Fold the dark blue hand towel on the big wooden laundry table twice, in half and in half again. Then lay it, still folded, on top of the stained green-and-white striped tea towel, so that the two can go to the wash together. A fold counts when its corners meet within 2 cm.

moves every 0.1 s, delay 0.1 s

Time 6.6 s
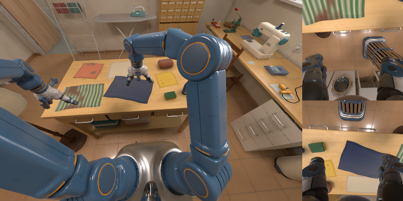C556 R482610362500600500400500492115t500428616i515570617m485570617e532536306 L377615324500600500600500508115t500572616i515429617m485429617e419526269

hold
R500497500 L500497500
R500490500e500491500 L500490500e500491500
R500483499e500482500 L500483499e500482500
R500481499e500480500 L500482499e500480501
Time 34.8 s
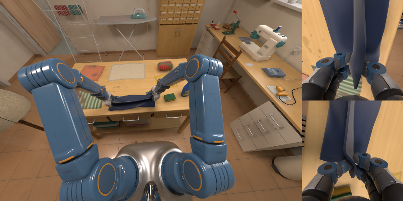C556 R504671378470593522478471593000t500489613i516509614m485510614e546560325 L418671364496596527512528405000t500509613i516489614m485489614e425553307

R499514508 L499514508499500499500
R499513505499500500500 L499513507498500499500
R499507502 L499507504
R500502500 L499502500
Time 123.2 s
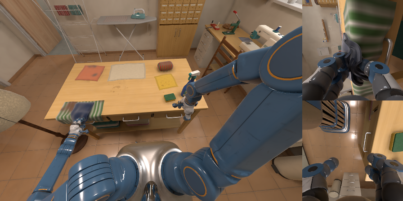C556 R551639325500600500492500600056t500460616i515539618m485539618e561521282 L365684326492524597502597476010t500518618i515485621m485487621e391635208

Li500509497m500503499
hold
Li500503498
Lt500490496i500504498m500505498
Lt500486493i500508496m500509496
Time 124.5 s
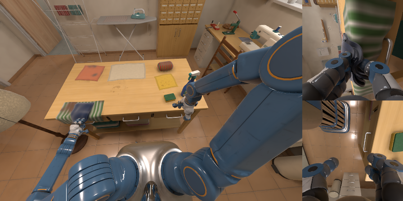C556 R551639325500600500492500600056t500460616i515539618m485539618e561521282 L365683326492525596500597475006t500519618i515491620m485490620e390634207

L499480504496500507500
L500480505496500507500
L500480506496499507500
L499480509495499508500
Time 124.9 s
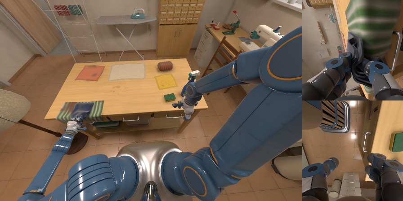C556 R551639325500600500492500600056t500460616i515539618m485539618e561521282 L365674328489531595490594468005t500519617i515491620m484490620e388629206

L498478513494499508500
L499478515493498508500
L498480514493498508500
L499484511494499507500
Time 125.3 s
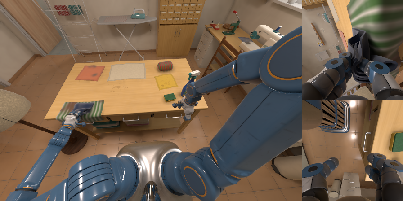C556 R551639325500600500492500600056t500460616i515539618m485539618e561521282 L364665333483537591480589460005t500519618i515491620m483491620e384623210

L499488508495499506500
L499493504497499504500
hold
hold
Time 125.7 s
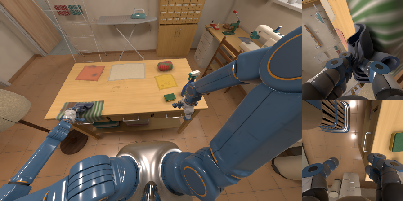C556 R551639325500600500492500600056t500460616i515539618m485539618e561521282 L364659337478542588473584453005t500519618i515491620m483491620e380617214

hold
hold
hold
L508503503501496499500
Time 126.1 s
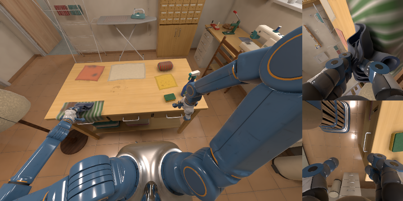C556 R551639325500600500492500600056t500460616i515539618m485539618e561521282 L364659337478542588473584453005t500519618i515491620m483491620e380617214

L516506505502493498500
L518507506503492498500
L517507505504492498500
L516508504504492497500
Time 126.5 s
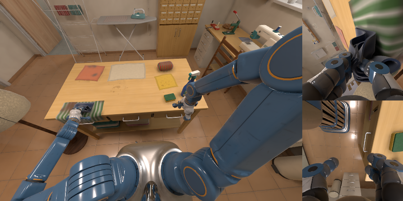C556 R551639325500600500492500600056t500460616i515539618m485539618e561521282 L370662339471540587480586454005t500519618i515491620m483491620e384628215

L514509503504492495500e514527504
L514511503505493495500e512521504
L514512502505493495500e513521503
L513512501505493494500e514521503
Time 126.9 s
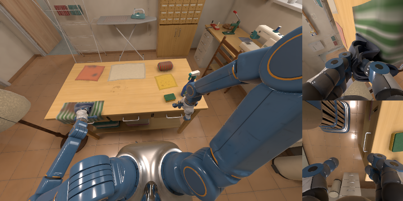C556 R551639325500600500492500600056t500460616i515539618m485539618e561521282 L376667340463536586492590458005t500519618i516491620m484491620e390641216

L511512501505493494500e513519503
L509513500506494494500e514517501
L508513498507495493500e515515498
L506513496508495493500e516514495
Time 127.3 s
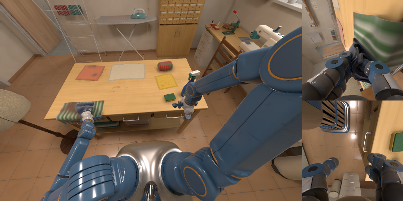C556 R551639325500600500492500600056t500460616i515539618m485539618e561521282 L382673340458532585506594467005t500519617i516492620m485491620e398651217

L505512496507495494500e515513495
L504508497504497496500e509508497
L501503499
hold
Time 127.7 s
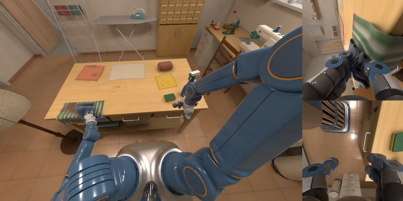C556 R551639325500600500492500600056t500460616i515539618m485539618e561521282 L383676339456529585513596475005t500519617i517492620m485490620e402655216

hold
L497501494500503502500e495492492
L494503489500506503500e494487485
L493504487500507504500e498489484
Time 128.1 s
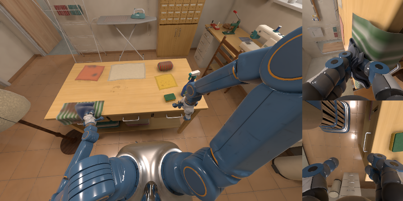C556 R551639325500600500492500600056t500460616i515539618m485539618e561521282 L382677337458528586510596474005t500519617i517492620m485490620e401654215

L492503488501507504500e501492485
L491503489501507504500
L491503489501507504500
L490503489502508504500
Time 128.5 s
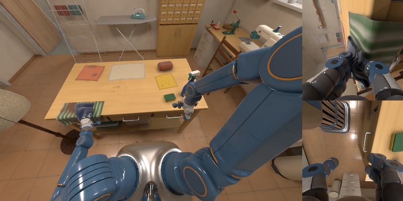C556 R551639325500600500492500600056t500460616i515539618m485539618e561521282 L378679332466525591502597474005t500518617i516492620m485490620e401650208

L490504490502508503500
L490504491502508503500
L489503492503508503500
L489504493503509502500
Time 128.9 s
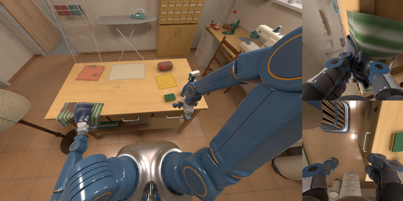C556 R551639325500600500492500600056t500460616i515539618m485539618e561521282 L374680328476520595494597478005t500518617i516491620m484490620e404649204

L489504494503509501500
L489505495502508500500
L490505496502507500500
L494502498
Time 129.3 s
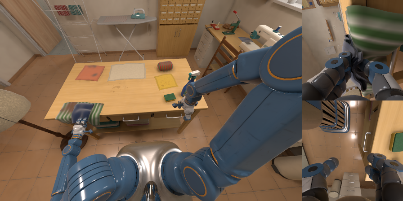C556 R551639325500600500492500600056t500460616i515539618m485539618e561521282 L369682326488516598490598483005t500518617i516491620m484490620e406651204

hold
L500500500500501500500
hold
hold
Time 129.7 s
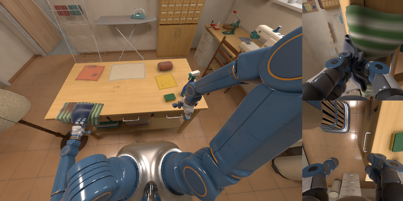C556 R551639325500600500492500600056t500460616i515539618m485539618e561521282 L368683325491515598490598484005t500518617i516491620m484490620e406652205

hold
L500500501t500487492i499509495m500510495
L500500502501500500500t500493495i499502498m500503498
Lt500503498i499494498m500495497
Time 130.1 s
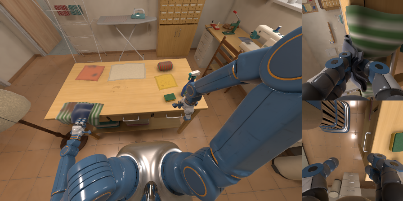C556 R551639325500600500492500600056t500460616i515539618m485539618e561521282 L368683326491515599489598484005t500518617i516491620m484490620e406652205

L499500501501500499500t500508499i499487498m501488497
L499500501t500508499i499483498m501483498e499500502
L500501501501500499500t500508500i499482496m501483497e498499501
L500501501i499488498m500490499e499500501
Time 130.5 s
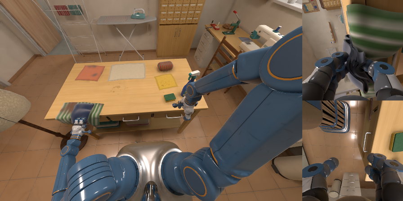C556 R551639325500600500492500600056t500460616i515539618m485539618e561521282 L368683326491513599490599486022t500525616i516481618m485480618e406653206

L500501501501500500500t500500499i500496500m500498500e500501501
L500500500502500499500t500504500i500495501m500496501e500501501
L500501500t500509500i500491501m500491501e501501501
L500502500502500499500t500512500i500488500m500488500e502502501
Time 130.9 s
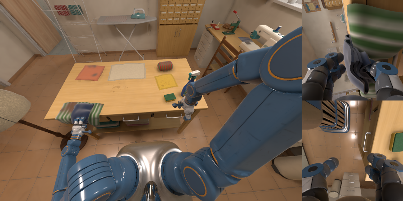C556 R551639325500600500492500600056t500460616i515539618m485539618e561521282 L368683326491511599492599488037t500531616i515471617m485471618e406653207

L500502499502500498500t500509500
L501502499502500498500i500494500
L501502499
L500502499501500499500e499500501
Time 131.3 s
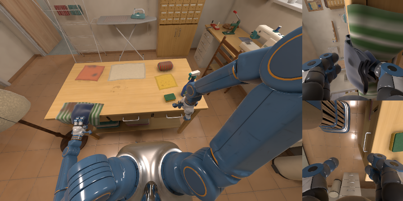C556 R551639325500600500492500600056t500460616i515539618m485539618e561521282 L368684326492509599494599491054t500539616i515462617m485463617e407654207

L499503498501500498500t500503500i500498500m500497500e498498500
L499505492500500497500i500498500e497495496
L499505485498500497500t500502500i500498500e496490490
L498504479497500497500e494484485
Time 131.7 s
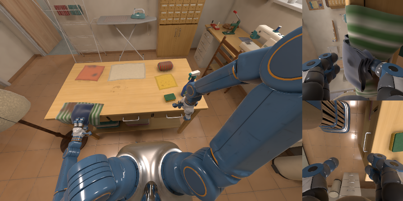C556 R551639325500600500492500600056t500460616i515539618m485539618e561521282 L368686323492509599497600491058t500541616i515461617m485460617e407654207

L496503476495500497500i500501500m500501500e491479483
L491497476491500497500t500497500i500503500m500503500
L486488478487500498500t500498500i500501500m500501500
L482481478485500499500t500496500i500503500m500503500
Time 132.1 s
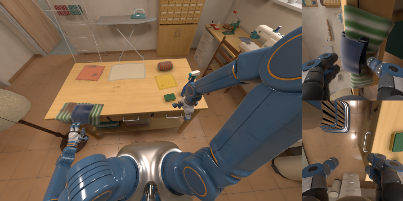C556 R551639325500600500492500600056t500460616i515539618m485539618e561521282 L365686313492520598502598480057t500541616i515461617m485461617e402644199

L481479480485501499500t500499500i500500499m500501500
L488486488491501499500i500499500m500499500
L496495497497500500500t500501500i500499500m500499500
L500499500
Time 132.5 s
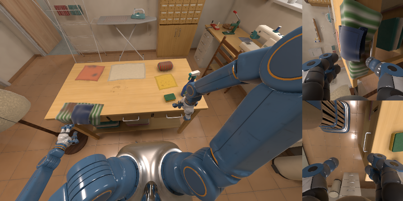C556 R551639325500600500492500600056t500460616i515539618m485539618e561521282 L359679307493536593503593464055t500539616i515462617m485462617e392621195

hold
hold
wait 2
L496512500506500500500t500505500i500496500m500496500
L493524500512500501500t500510500i500490500m500490500
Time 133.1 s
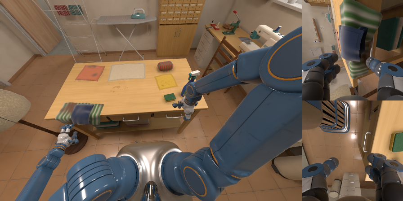C556 R551639325500600500492500600056t500460616i515539618m485539618e561521282 L359679307493536593503593464056t500540616i515461617m485461617e392621195

L493528500515500501500
L493528500515500501500
L493528499514500501500e514538524
L493528500514500501500e505528530
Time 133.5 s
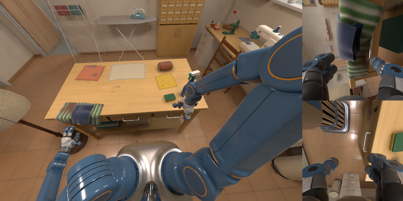C556 R551639325500600500492500600056t500460616i515539618m485539618e561521282 L356690307493516598501599484072t500548616i515453617m485453618e401643200

L492528500514500501500e500524536
L493528500513500501500e498522543
L494522500511499501500e498517542
L495517500509499500500e499513540
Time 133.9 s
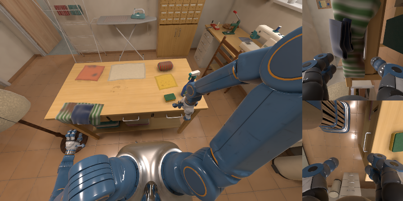C556 R551639325500600500492500600056t500460616i515539618m485539618e561521282 L352703306493495600500600505075t500550616i515452617m485452617e402654216

L496515500507500500500e499511545
L496512500506500501500e501510549
L498506500e501506531
L500502500501499500500e501502510
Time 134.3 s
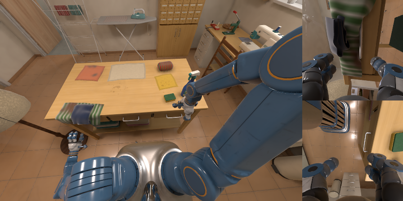C556 R551639325500600500492500600056t500460616i515539618m485539618e561521282 L351710306493483598499599517075t500550616i515452617m485452617e402660236

Le500500502
hold
L499500500
L499499500t500497500i500503500m500503500
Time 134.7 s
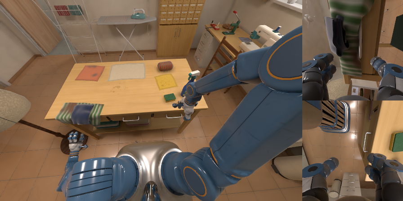C556 R551640325500600500492500600056t500460616i515539618m485539618e561521282 L351710307492482598498598518075t500550616i515452617m485452617e402660239

L499493499496500499500t500491500i500509500m500509500
L500486497493500499500t500488500i500512500m500512500
L502482495492500500500t500498500i500501500m500501500
L502483496491501500500t500499500i500501500m500501500
